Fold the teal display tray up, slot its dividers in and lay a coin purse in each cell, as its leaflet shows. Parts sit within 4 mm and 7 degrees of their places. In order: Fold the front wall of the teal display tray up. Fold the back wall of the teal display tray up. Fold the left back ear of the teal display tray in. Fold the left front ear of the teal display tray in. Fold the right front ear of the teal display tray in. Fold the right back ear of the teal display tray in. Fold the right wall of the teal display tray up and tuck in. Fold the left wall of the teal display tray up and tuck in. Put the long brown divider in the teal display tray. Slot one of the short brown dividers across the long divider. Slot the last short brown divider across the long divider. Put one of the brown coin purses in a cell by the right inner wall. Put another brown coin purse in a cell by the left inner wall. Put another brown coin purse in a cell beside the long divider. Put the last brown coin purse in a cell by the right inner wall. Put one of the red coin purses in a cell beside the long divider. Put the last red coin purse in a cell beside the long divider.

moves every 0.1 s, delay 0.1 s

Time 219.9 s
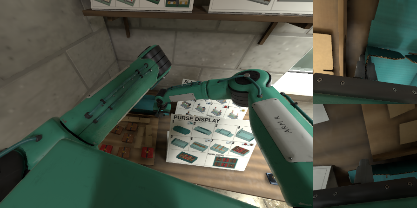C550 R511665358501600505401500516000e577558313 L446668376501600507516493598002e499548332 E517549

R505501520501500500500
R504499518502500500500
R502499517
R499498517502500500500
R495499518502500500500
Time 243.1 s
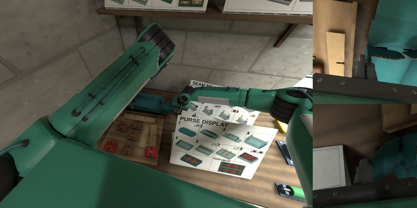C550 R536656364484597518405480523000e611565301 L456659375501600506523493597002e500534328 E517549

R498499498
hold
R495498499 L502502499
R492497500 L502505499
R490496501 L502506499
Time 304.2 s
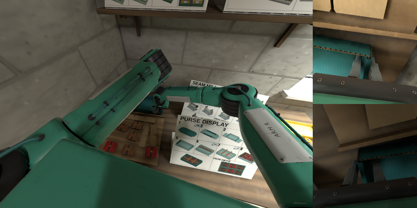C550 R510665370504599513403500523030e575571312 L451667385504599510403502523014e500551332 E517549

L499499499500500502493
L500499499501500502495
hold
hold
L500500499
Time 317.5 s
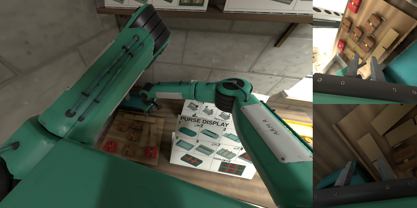C550 R490652356500600504447503416054e568566313 L457622361511582443485558580026e496524328 E517549

R501503491498484500500
R501503491499484500500
R501504490499484500500
R501503491499485500500
R501501493499490500500
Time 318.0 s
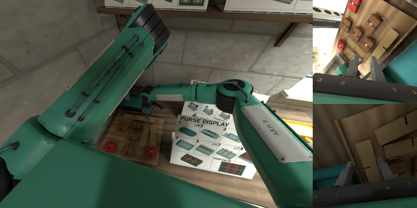C550 R490655352500600501474501404054e569568313 L457621361511582443485558580026e496524328 E517549

hold
hold
hold
R501506499
R501512500e496507499
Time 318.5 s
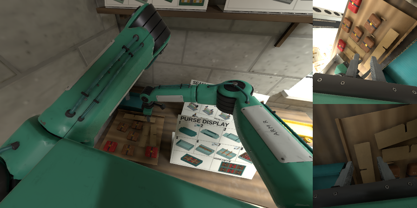C550 R490655351500600500482500402054e569568313 L457621361511582443485558580026e496524328 E517549

R501515500
R500514500
R500513499
R501511499
R501514499
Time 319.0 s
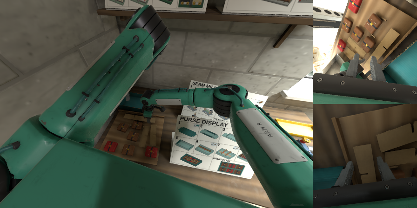C549 R490662352500600501482501402054e568572314 L457622362511582444485557580026e495525329 E517549

R501516499
R501517499
hold
hold
R501516499495500501482
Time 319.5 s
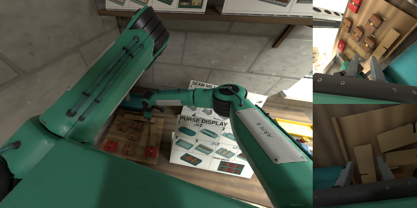C549 R490662353501600504482504402053e567572314 L457622362511582444485557580026e495525330 E517549

hold
hold
hold
hold
R499516491
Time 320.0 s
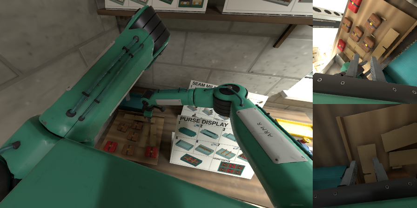C549 R491662354500600505482505402037e567572313 L457622362511582443485558580026e495525329 E517549

hold
hold
R499514493
R500513495
R500511496
R500509497
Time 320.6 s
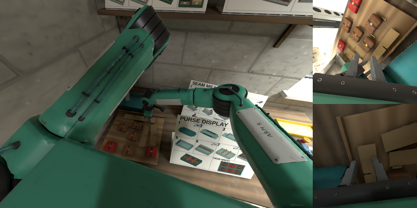C549 R491662354500600504482504402036e567572313 L457622362511582443485558580026e495525329 E517549

R500505498
R500501497
R500498497
R500495497e499497501 L500499498
R500494497
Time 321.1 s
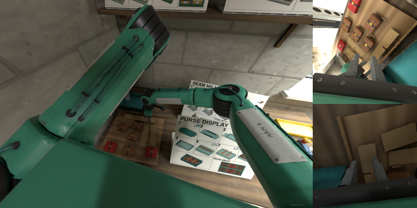C550 R491661353500600500482500402035e568572312 L457622361511582443485558580026e496525328 E517549

R500495498500500500500
hold
hold
hold
hold
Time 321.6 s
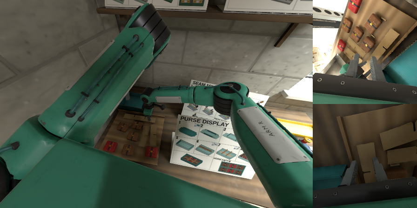C550 R491659353500600500482500402035e567570313 L457621361511582443485558580026e496524328 E517549

R501500499
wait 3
R500500496500500500513
R500499494
R500499493
R500499494
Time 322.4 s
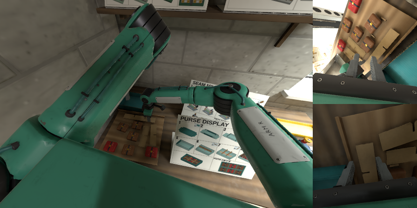C550 R490660352500600500482500402048e568570313 L457621361511582443485558580026e496524328 E517549

R500501495
R501503498
R501504499
R500504499
R500504498
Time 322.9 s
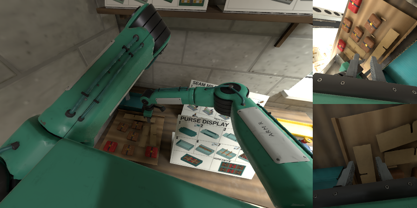C550 R490661351500600500482500402048e568571313 L457621361511582443485558580026e496524328 E517549

R501504499
R501502499
hold
hold
R501502499
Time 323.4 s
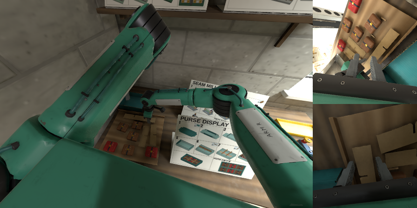C550 R490663351500600500482500402048e567572313 L457621361511582443485558580026e496524328 E517549

R501504499
R500506498
R500505498
R500503499
R501501499
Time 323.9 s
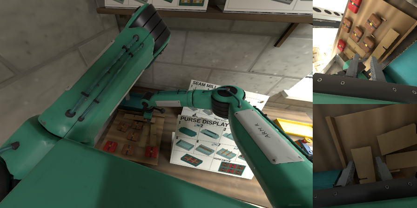C550 R490665351500600500482500402048e567574312 L457622361511582443485558580026e496524328 E517549

hold
hold
R501499499500500500487
hold
hold
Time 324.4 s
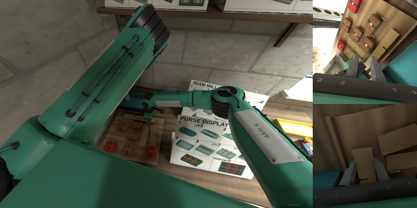C550 R490666351500600500482500402039e567574312 L457621361511582443485558580026e496524328 E517549

hold
R500499499500500500495
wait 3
R501493498
R500488498
R501486499
R501486499
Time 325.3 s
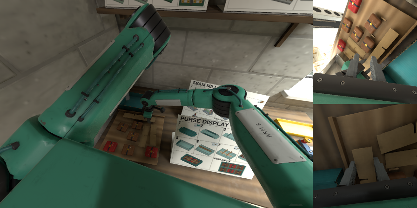C550 R490663351500600500482500402039e567573312 L457622361511582443485558580026e496524328 E517549

R501486499
R500486499501499500500e500490501
R499486501506497500500
R497485503512495499500
R496484504515494499500
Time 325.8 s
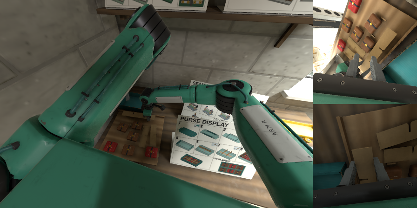C550 R490656351500600505485505401039e569568313 L457622361511582443485558580026e496524328 E517549

R495483505515494499500
R496483505515494499500
R496483504515493499500
R496483504515493499500e496481500
R495483504515494499500
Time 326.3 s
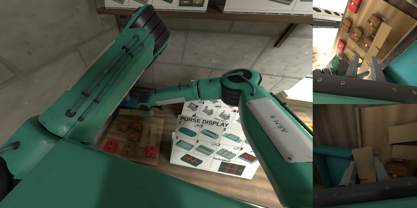C550 R487648354500595532497532405039e569558313 L457622361511582443485558580026e496524328 E517549

R495484504515495500500
R496487504514495501500
R497488504514495501500
R497489504514495501500
R497488503515496502500
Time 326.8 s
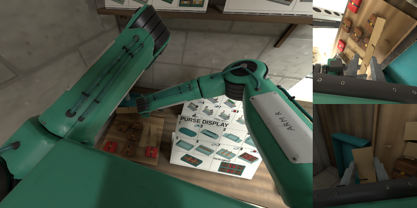C550 R485641357495583556505556417039e567551313 L457622361511582443485558580026e496525328 E517549

R497488503515496502500e505505500
R497488503514495501500e508513501
R497488503514495501500
R496487504515496502500
R496489502514496502500
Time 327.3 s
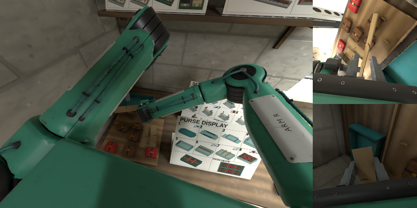C550 R483637360488566575510576435039e569554313 L457624361511582443485558580026e496525328 E517549

R497491501509497501500
hold
hold
hold
L502505494
L502512490
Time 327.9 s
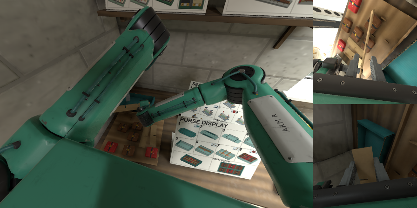C550 R482634360485557581511582444039e569555313 L457624361511582443485558580026e496525328 E517549

L502516487
L502515487
L503515487
L503513488
L502508492
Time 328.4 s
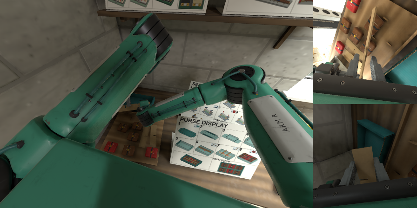C550 R482634360485557581511582444039e569555313 L458631356511582443485558580026e498529328 E517549

hold
hold
hold
L500499498500500500474
hold
hold
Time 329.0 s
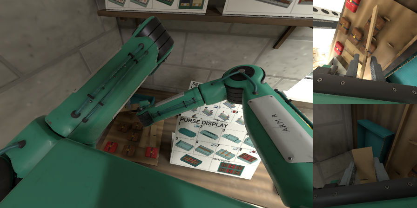C550 R482634360485557581511582444039e569555313 L459634354511582443485558580018e499530328 E517549

L501499499
R501499499499500500500
hold
hold
hold
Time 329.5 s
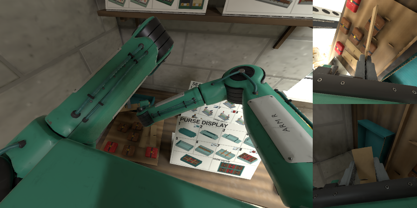C550 R482634361485557581511582444039e569555313 L459634354511581443485558580002e499530328 E517549

hold
hold
L501500499
hold
hold
R500499498
hold
R500499498500500500515
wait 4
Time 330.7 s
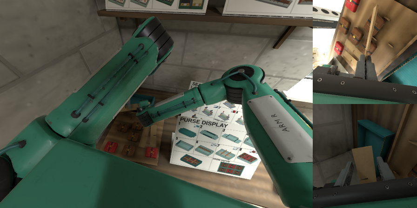C550 R482634360485557581511582444054e569555313 L459634354511582443485558580002e499530328 E517549

hold
R502495493
R503490486
R504488483
R504489484 L501499500501501500500
R504492489 L500501508505503501500
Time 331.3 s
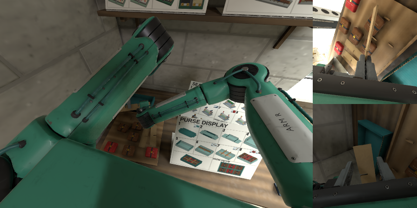C550 R482631356485557581511582444054e571553313 L459634354511582443485558580002e499530328 E517549

R503496495 L499504516509506501500
R503498497 L499506521510507501500e500501500
R503498497 L499506522511507501500
R503498497 L498505522511507501500
R503498497 L499505521511507501500
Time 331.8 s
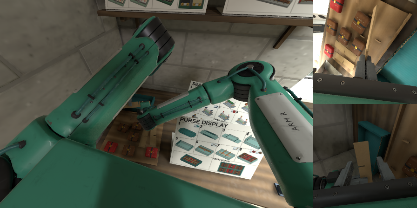C550 R484629353485557581511582444054e572551313 L458636363505589454492546588002e499530328 E517549

R503498496 L499505521511507501500
L499506522511507501500
R502498497 L500509523511507500500
R502499498 L500513524511507499500
R502499498 L501515524511507498500
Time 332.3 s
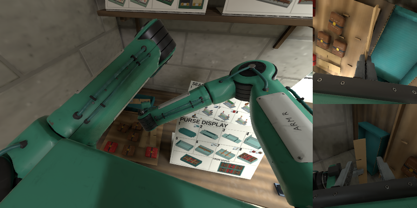C550 R485629352485557581511582444054e573551313 L457640375499596472504528596002e500531328 E517549

R502499498 L502515524511507498500e492507508
R502498498 L503515524511507499500
R502498498 L503515523511506499500
R502499498 L503515524510506498500
R502499498 L502513522510506498500
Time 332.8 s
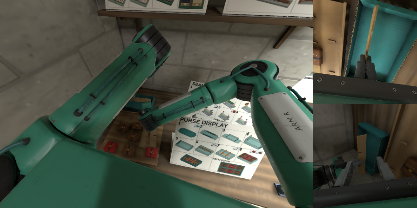C550 R486629352485557581511582444054e574551312 L458649388499600491517509598002e497535331 E517549

L501508514507504499500
L501502504503502500500
hold
hold
L500500497
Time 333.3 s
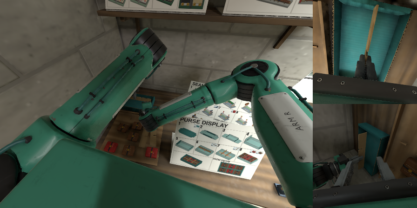C550 R486629352485557581511582444054e575551312 L459653395501600500523500597002e495537333 E517549

L500502497
L500503497
L500503498
L500503499
L500503499
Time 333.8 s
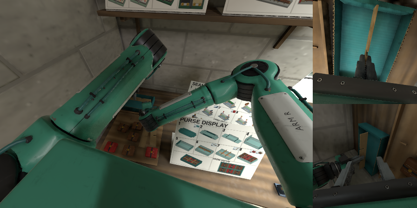C550 R486629352485557581511582444054e574551312 L459655394501600500523500597002e495538333 E517549

L500504499
L501504499
hold
hold
L500498498
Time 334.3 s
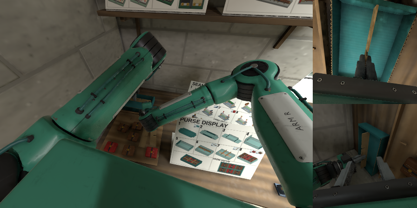C550 R486629352485557581511582444054e574551312 L459657394501600500523500597002e494540334 E517549

hold
L500499499
L500503499
L500508498e495507505
L500510498
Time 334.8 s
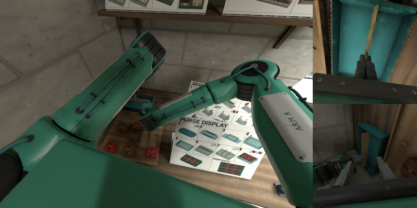C550 R486629352485557581511582444054e574551312 L459657394501600500523500597002e494540334 E517549

L500510499
L500510499
L500509498
L500506499
L501504499
